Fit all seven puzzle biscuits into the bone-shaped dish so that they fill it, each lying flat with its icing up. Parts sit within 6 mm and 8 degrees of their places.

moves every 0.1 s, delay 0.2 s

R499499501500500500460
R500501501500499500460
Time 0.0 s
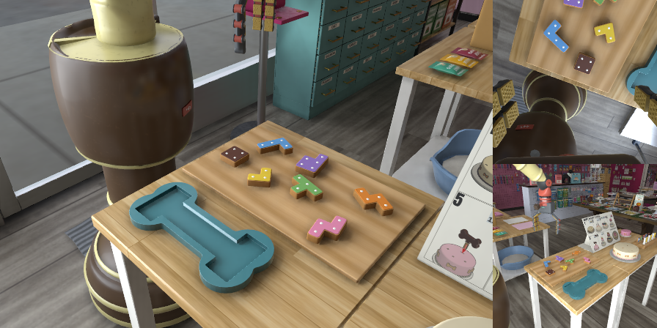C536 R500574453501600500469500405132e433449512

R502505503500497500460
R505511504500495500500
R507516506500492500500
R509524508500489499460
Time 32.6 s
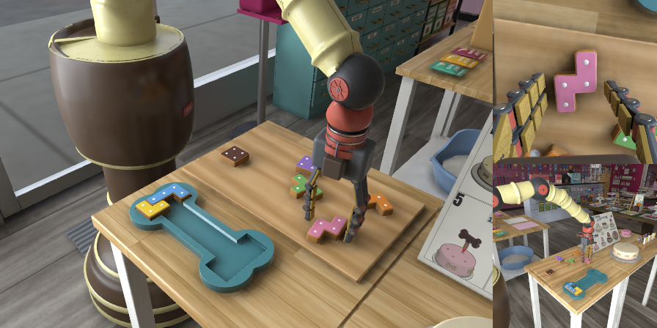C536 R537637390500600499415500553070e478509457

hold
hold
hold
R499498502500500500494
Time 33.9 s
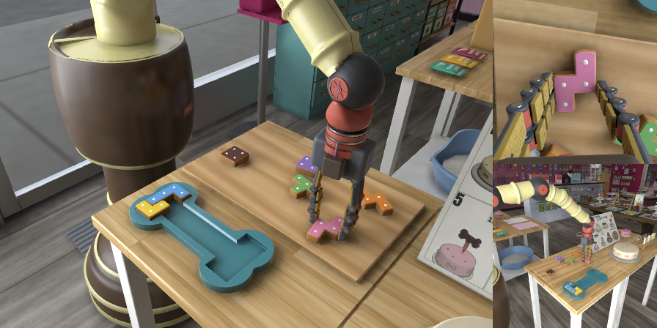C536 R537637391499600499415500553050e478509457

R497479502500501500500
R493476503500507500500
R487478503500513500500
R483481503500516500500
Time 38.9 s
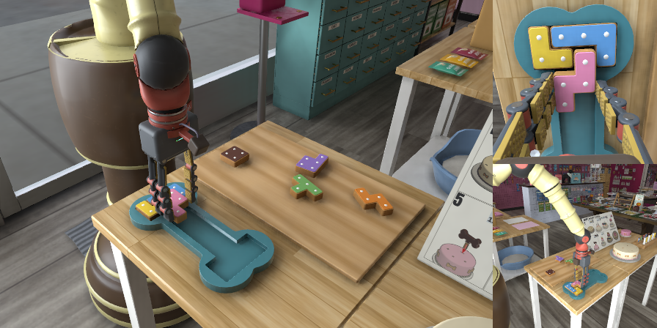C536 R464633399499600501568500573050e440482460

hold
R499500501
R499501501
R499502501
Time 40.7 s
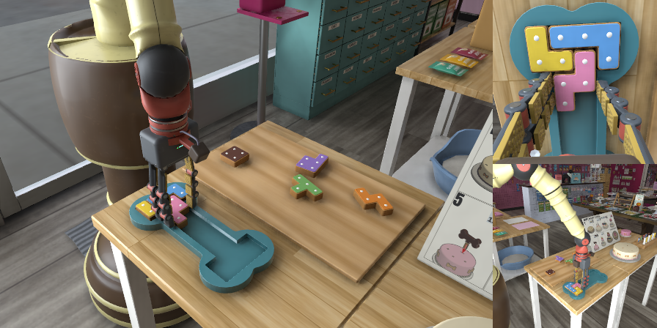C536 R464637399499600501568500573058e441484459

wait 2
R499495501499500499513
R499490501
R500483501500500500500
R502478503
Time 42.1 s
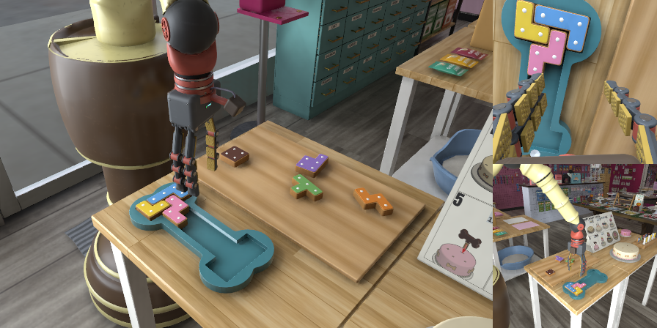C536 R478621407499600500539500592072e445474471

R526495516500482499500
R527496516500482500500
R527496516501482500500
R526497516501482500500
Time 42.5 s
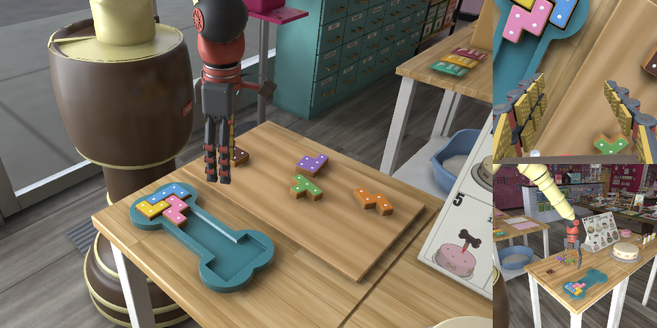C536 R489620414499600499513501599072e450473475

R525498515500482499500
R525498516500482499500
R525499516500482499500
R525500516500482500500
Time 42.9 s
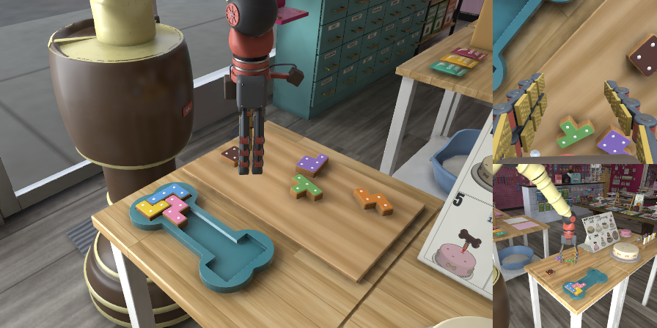C536 R501619421499600499485500599072e456474478

R524499515500482500500
R523498515500482499500
R523499515501482499500
R524501515501482500500
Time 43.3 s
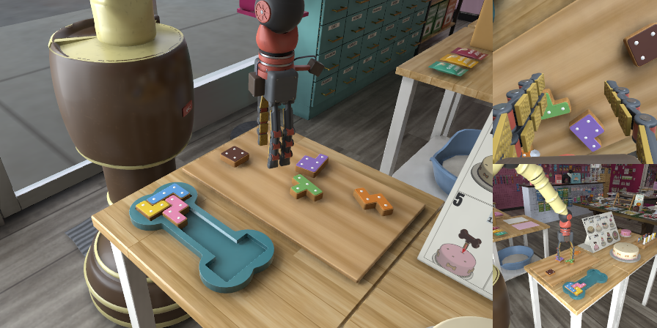C536 R512620427499600499458501591072e461475481

R526502515500482500500
R525503515500482499500
R523504515500482499500
R521505515500482499500
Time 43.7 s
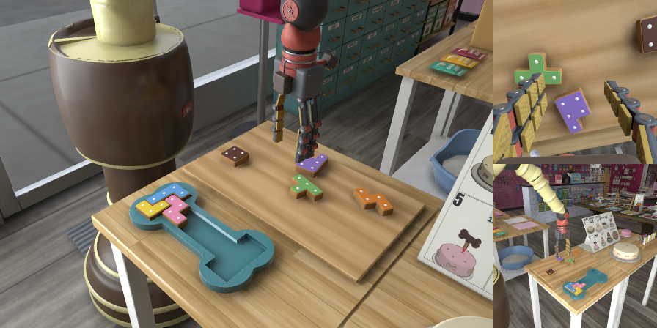C536 R523621433499600499434500576072e467478483

R519508514500483499500
R516512513500486500500
R511514509500491500500
R507512505
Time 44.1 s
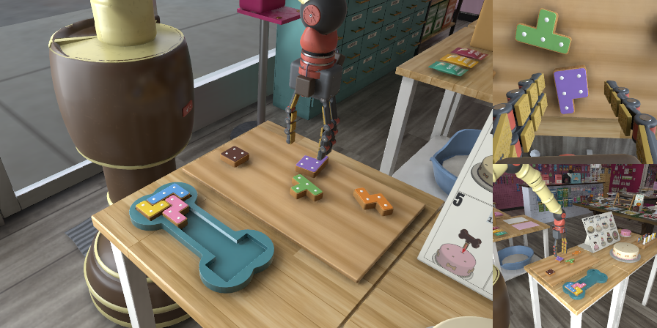C536 R532626439499600499418500557072e473481485

R502509503
R500505502
hold
hold
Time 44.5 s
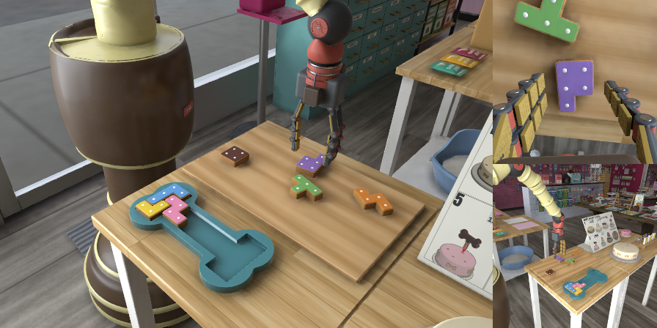C536 R534631440499600499416500554072e476484484

hold
R499500501
R499501501
R499503501
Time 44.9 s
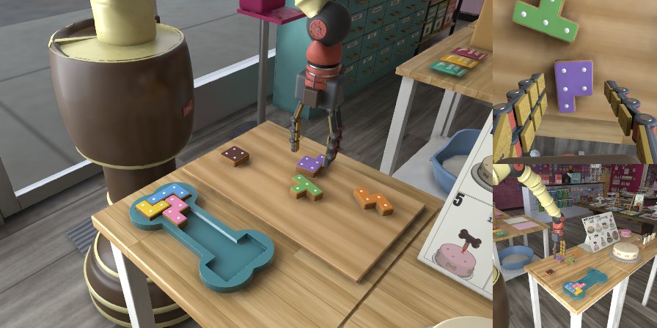C536 R534631441499600499416500554072e476485484

R499505500
R499507500
R500507501
R500505501
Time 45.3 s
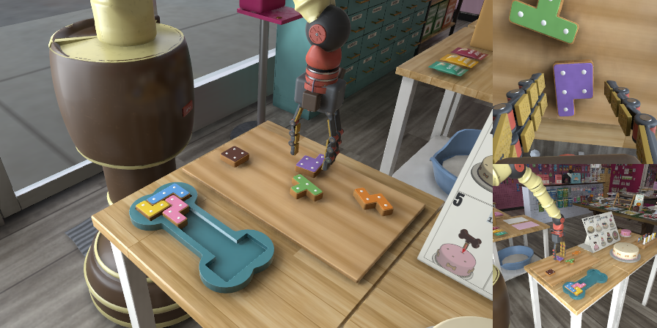C536 R534634440499600499416500554072e477486483

R499504501
R499502501
R499500502
hold
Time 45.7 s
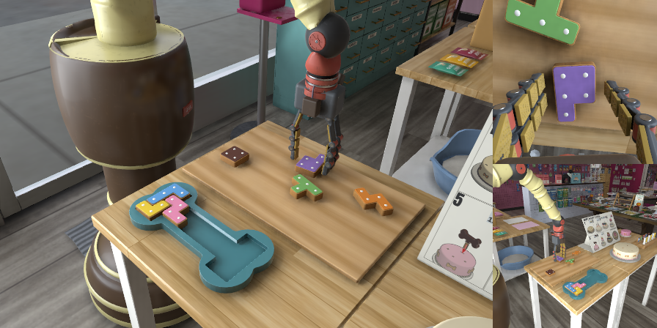C536 R534636440499600499416500554072e478488483

hold
hold
R499499500500500500473
hold
hold
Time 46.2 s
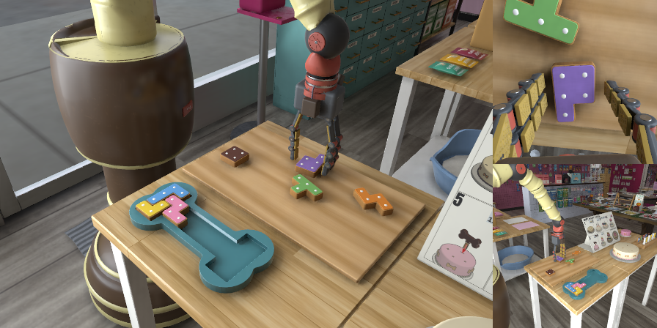C536 R534637441499600499416500554072e478488483

hold
hold
hold
hold
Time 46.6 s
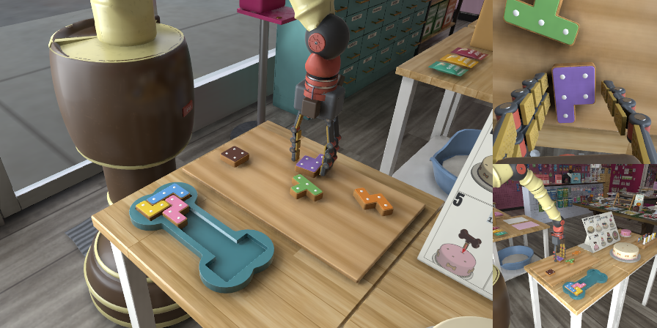C536 R534637440499600499416500554057e478488482

hold
hold
R499498501500500500494
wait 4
R500494501
R500490501
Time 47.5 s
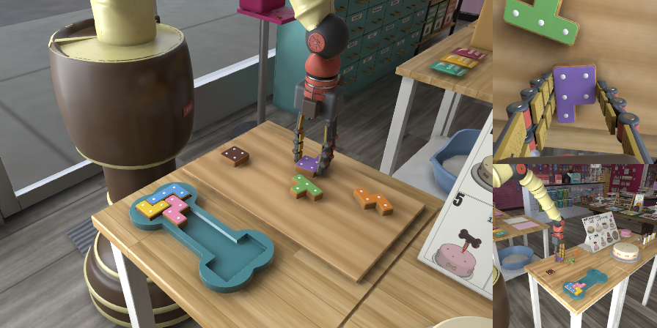C536 R534637440499600499416500554050e478488482

R498484500
R496480498500499500500
R493476490500494499500
R489477482500489500500
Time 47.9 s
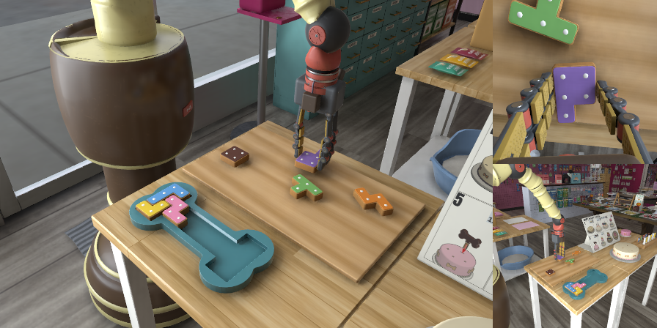C536 R534631440500600499416500554050e476484484

R485482477500486500500
R482488475500484500500
R480492474500483501500
R481493474500483501500
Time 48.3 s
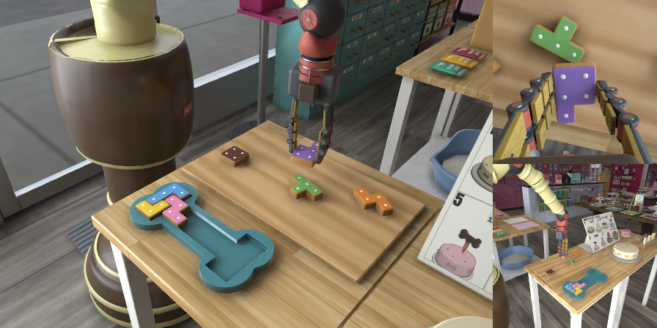C536 R528624431501600499407501536050e470481481

R482495475499484500500
R483496475499484500500
R483496475499483500500
R483497474500483500500
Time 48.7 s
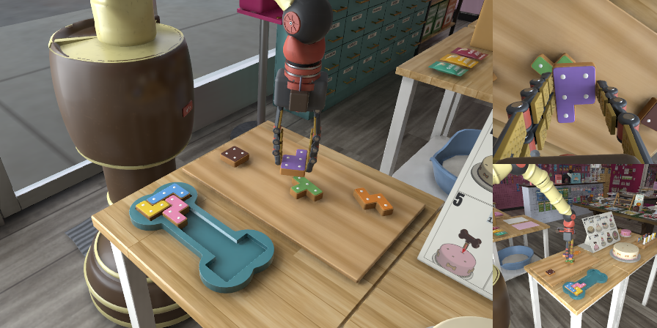C536 R520622419500600499401500511050e466481475

R483498473500484500500
R482498473499484500500
R481497474499483500500
R480497474499483500500
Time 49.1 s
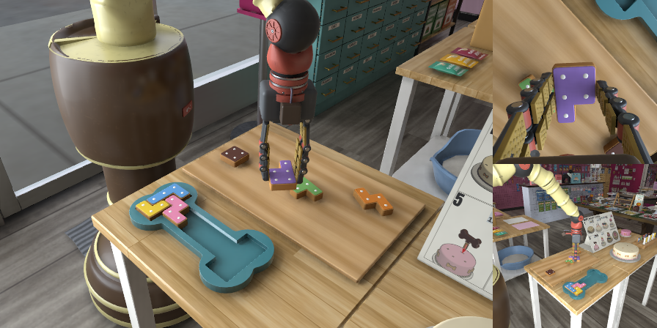C536 R513622406501600500401501485050e462484469

R480498473499484501500
R481499472499484501500
R483500473499483500500
R483502473499483500500
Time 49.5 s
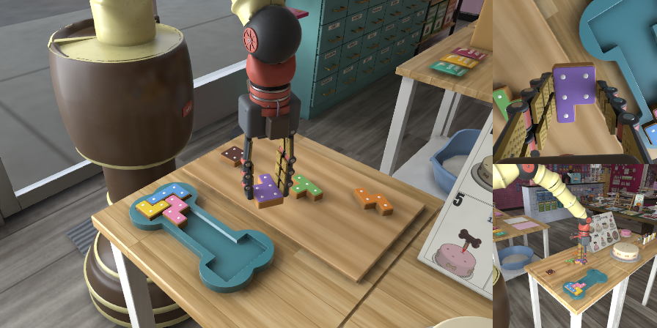C536 R505622394500600500408500461050e459486462

R483502474499484500500
R483502475500484500500
R482504474500484500500
R482506474499484500500
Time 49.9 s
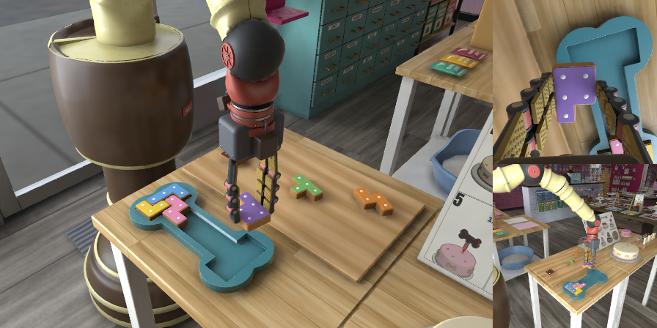C536 R498624382501600500421501439050e455491455

R483507477499489500500
R486506480499495500500
R489508487
R492510493
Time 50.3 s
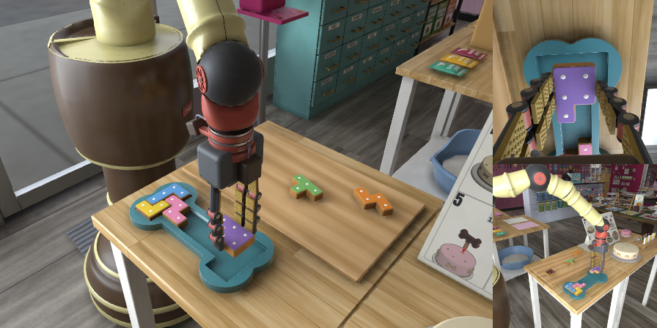C536 R491627371501600500432501426050e452497449

R495511497
R498510499
R499507501
R500503502
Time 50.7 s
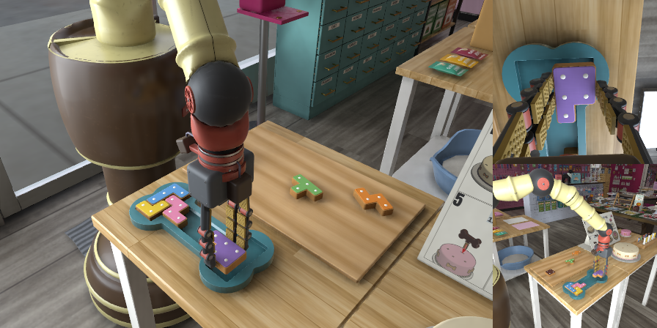C536 R489632368501600500433500426050e452501446

hold
hold
hold
hold
hold
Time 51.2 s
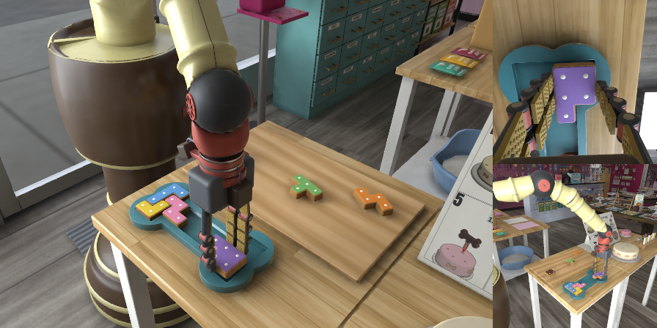C536 R489634368501600500432500426050e452502446

R500498502
R500499502
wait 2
R499499502
R499500502
R499500501
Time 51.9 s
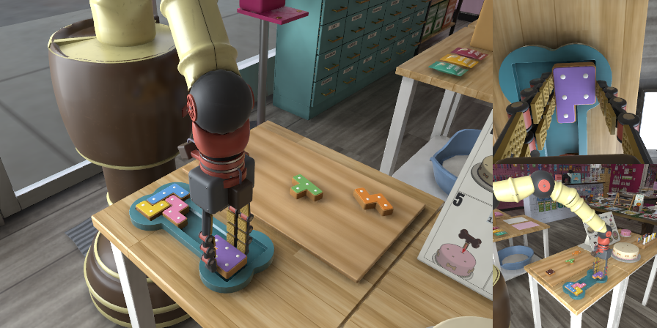C536 R489634369501600500433500426050e453502446

R499500501
R499501501
R499501502
R500500502
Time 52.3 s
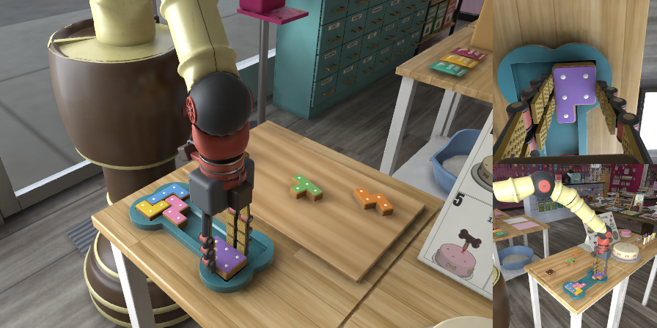C536 R489636369501600500432500426050e453503445

R500500501
R500500501
hold
hold
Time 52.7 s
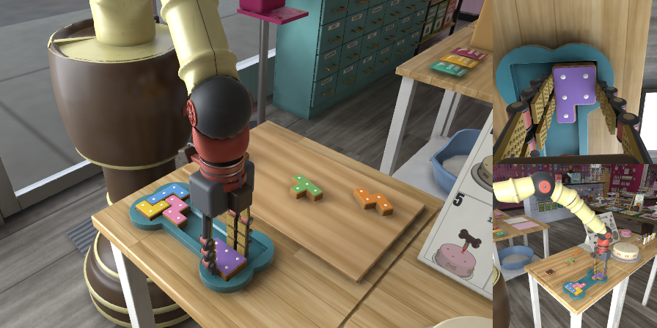C536 R489637369501600500432500426050e453504445

hold
R499498500
hold
R500499499
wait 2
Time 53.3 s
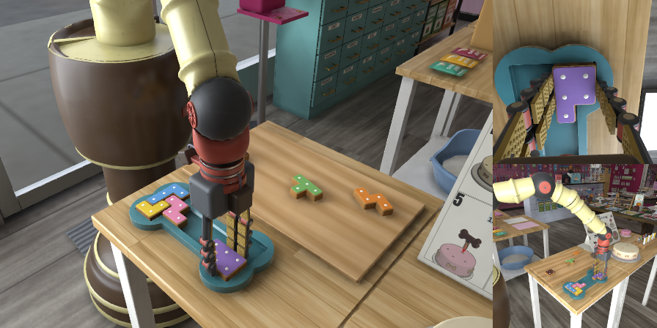C536 R489637369501600500432500426050e453504445

R499498502
hold
hold
hold
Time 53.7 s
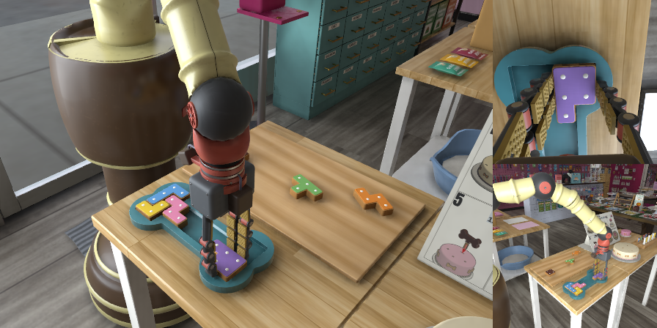C536 R489637368501600499433500426050e453504445

hold
hold
R500499501500500500515
R500499501500500500509
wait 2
R499498501
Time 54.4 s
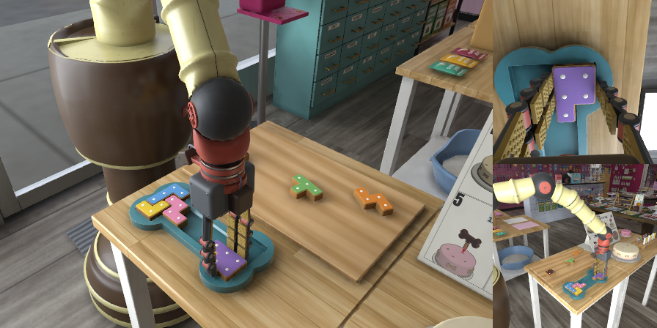C536 R489637368500600500432500426056e453504445

hold
hold
hold
R500494502500500500513
R501489502
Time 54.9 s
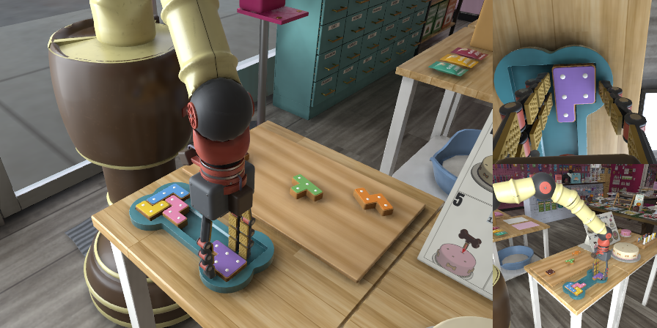C536 R489637368501600500433500426059e453504445

R501482502
R499477504500501500500
R499474511500505500500
R500474518500509500500
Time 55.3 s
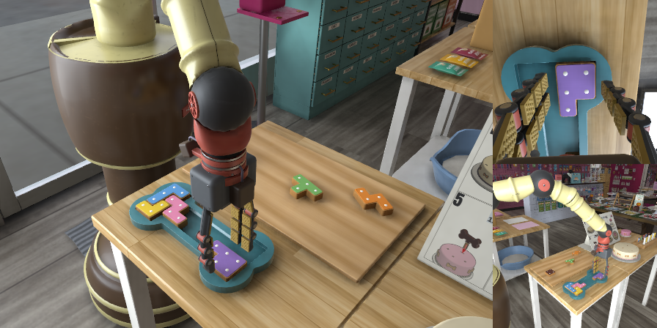C536 R490631369501600500432500427072e452500447

R501478525500513500500
R501483529500517500500
R501490531501518500500
R501494532501517500500
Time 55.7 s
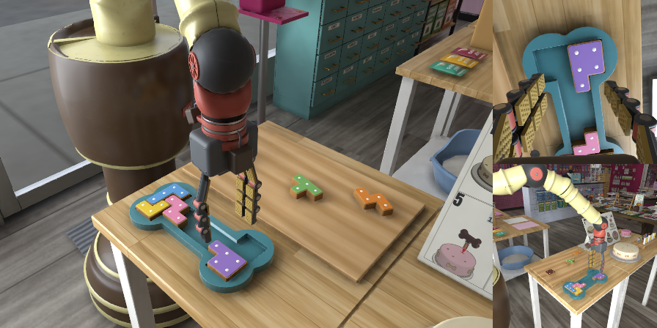C536 R490622379501600499419500441072e451489455

R500494533501517500500
R500493533500518500500
R500494534500518500500
R499496534501517500500
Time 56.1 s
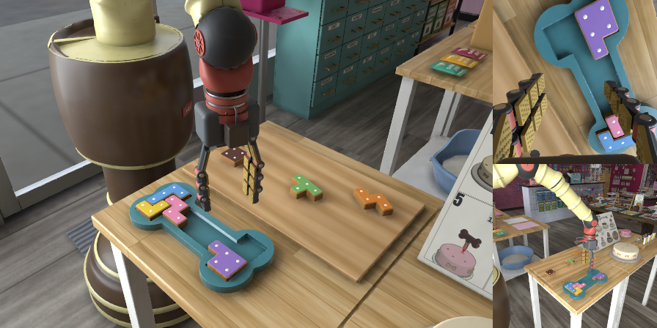C536 R490620392500600499406500465072e451482463

R499498533501517500500
R500498533501518500500
R500498534500518500500
R500497535500517500500
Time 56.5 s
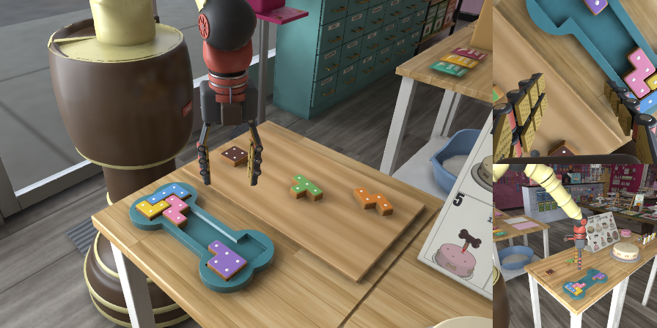C536 R490619406500600499400500491072e450476471

R501498535501517500500
R501499534501517500500
R501500532500518500500
R500501532500518500500
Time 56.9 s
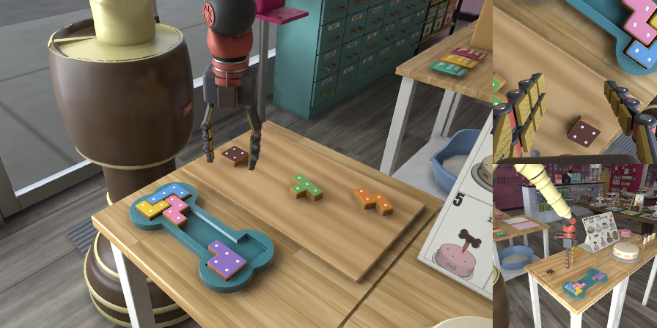C536 R490619419500600499401500515072e450472477

R500502532501517499500
R500503532501517499500
R500505532501517500500
R500507531500517500500
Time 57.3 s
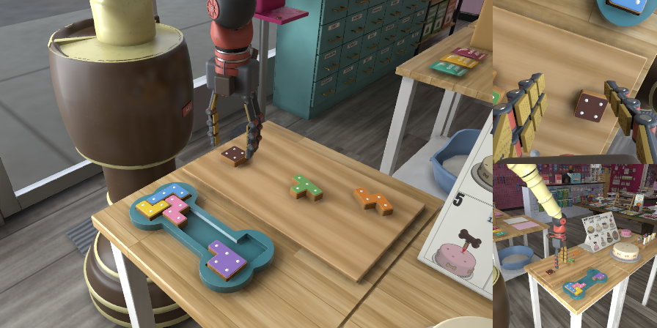C536 R490621435500600499410501544072e449469485

R501509527500517500500
R501513523501514500500
R500515516501508500500
R500515508
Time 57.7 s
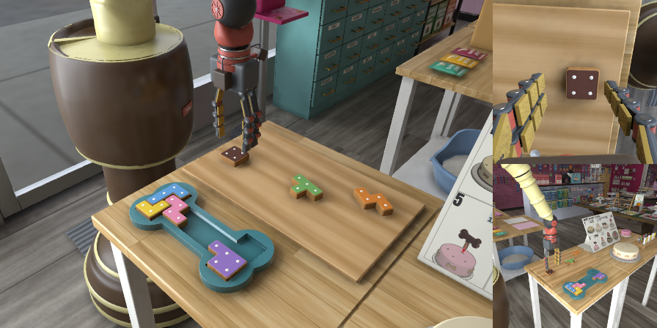C536 R491626446499600499424500564072e452469489

R499510504
R499505502500500499500
hold
R499499501
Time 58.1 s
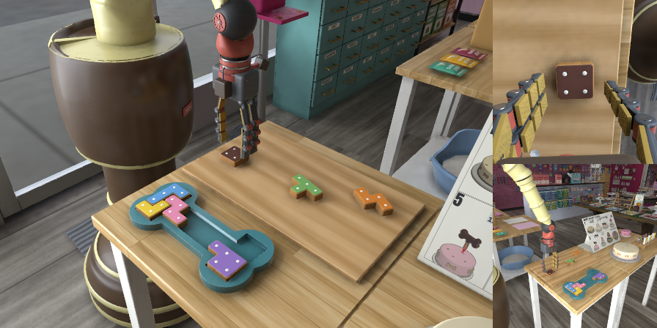C536 R491631448499600499425500566072e454471488

hold
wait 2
R499499501
R499500501
R499502501
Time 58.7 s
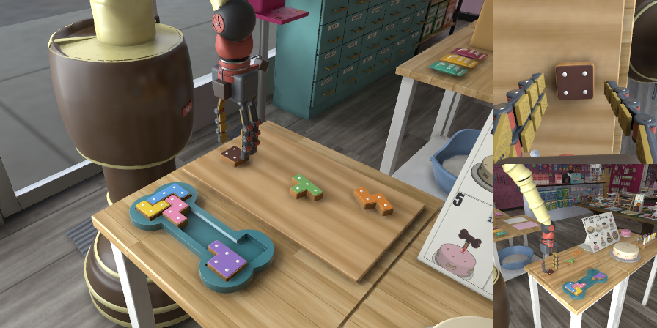C536 R491631448500600499425500566072e454472487

R499504501
R498506501
R498507501
R498506501
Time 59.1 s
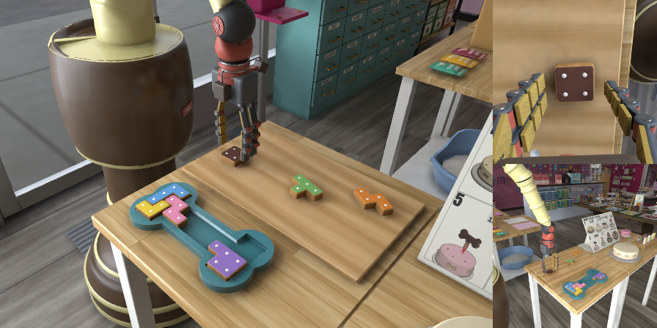C536 R491633448500600499425500566072e455473486

R498504501
R499502501
R499500502
hold
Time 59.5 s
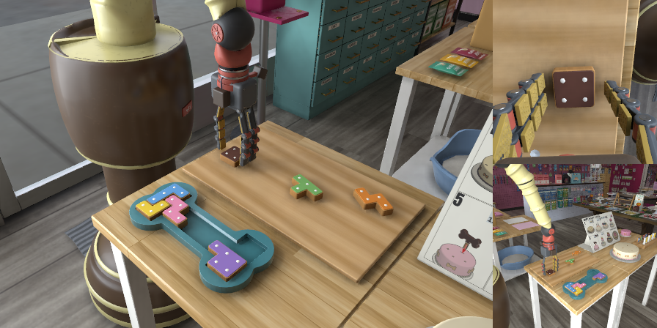C536 R490636448500600500425500566072e456475485

hold
hold
R500499501500500500474
hold
hold
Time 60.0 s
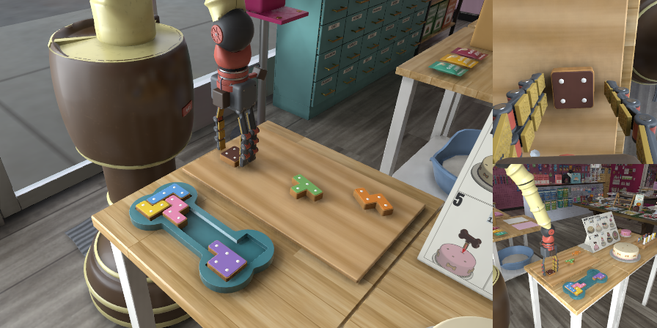C536 R490636448500600500425500566072e456475485

hold
hold
hold
hold
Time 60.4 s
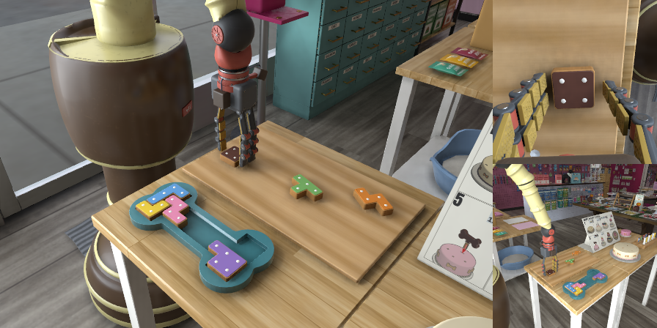C536 R490637448500600500425500566061e456475485

hold
hold
R499498501499500500494
hold
R499498501500500500500
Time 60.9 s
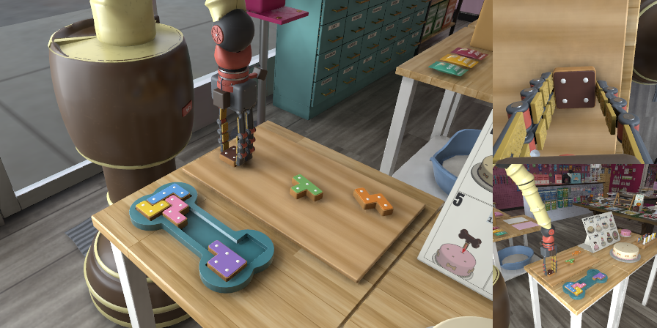C536 R490637448500600499425500566050e456475485

hold
hold
hold
hold
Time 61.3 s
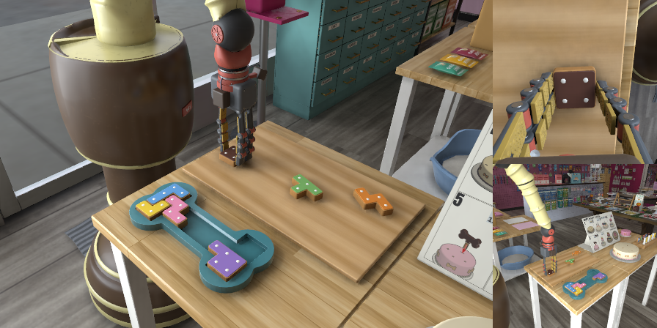C536 R490637448500600499425500566050e456475485

R500495501
R501490501
R500483501
R499478500
R500475492
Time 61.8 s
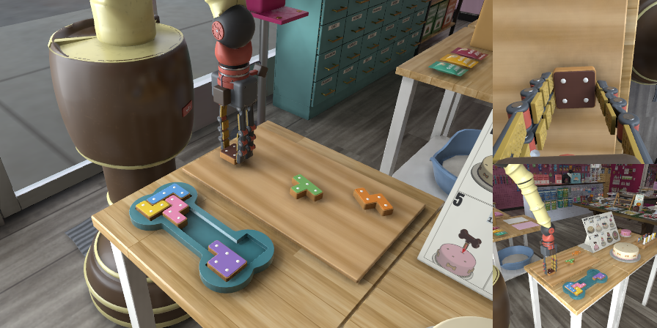C536 R490633448500600499425500566050e454472487

R502475483
R503480474
R503486468
R502491466
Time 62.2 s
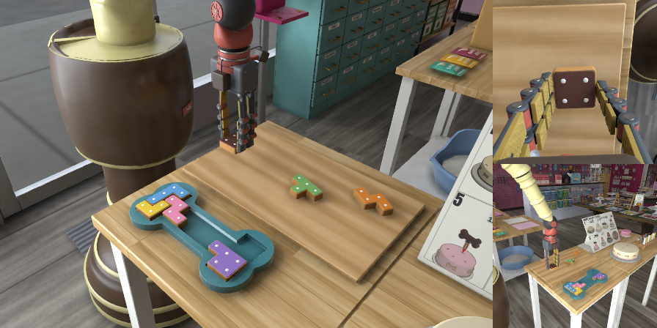C536 R491624443500600499425501566050e451469488

R501494467
R501496468499501500500
R502497467
R503496467
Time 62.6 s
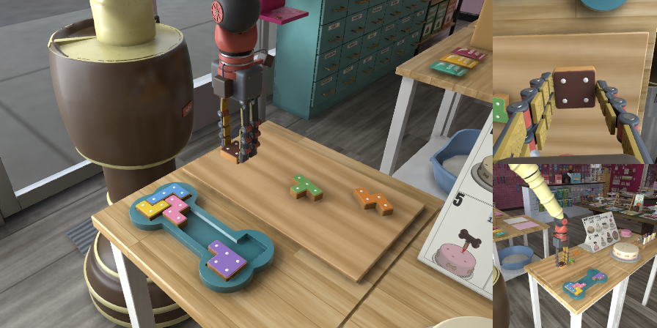C536 R492621426500600500426500567050e451472480

R503497468
R503498469
R503498468
R504499468
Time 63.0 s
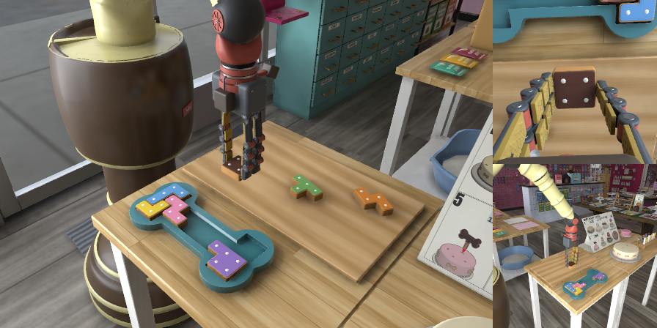C536 R494621411499600500426500567050e452476473

R505499468
R504499468
R503500467
R503501467
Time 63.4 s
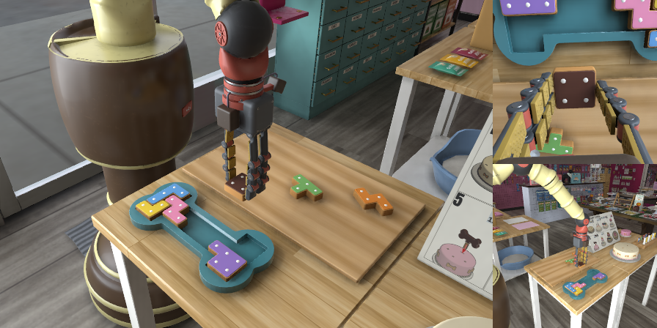C536 R496621397499600500426500567050e454483464

R503503468499501500500
R502505471
R502507477
R502510484
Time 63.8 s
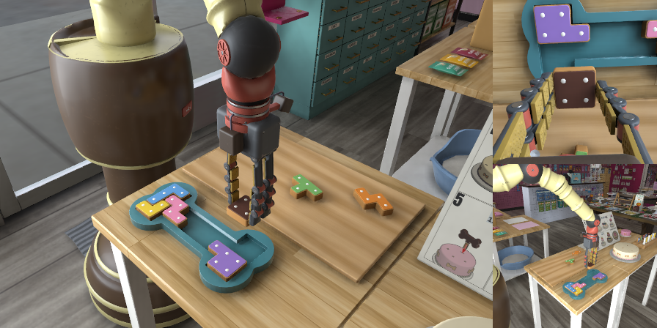C536 R498623382499600500426500568050e456491456

R501513491
R500513496
R499510499
R499507501
